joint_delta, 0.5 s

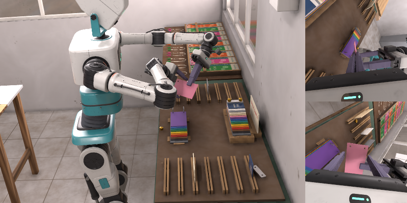R joints 79 28 -89 127 -139 67 -29, 431 59 182, 50 51 -70, 49 50 71, 90. L joints 79 20 -73 55 119 -102 -5, 477 53 200, -50 -50 -71, -50 -50 71, 2. Torso joints 407. Base. Camera 263 -1727 1039, 1 89 -46, 100 -5 -7

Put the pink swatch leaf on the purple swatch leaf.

R500499500500500500500479 L500500500500500500500520 B500500500
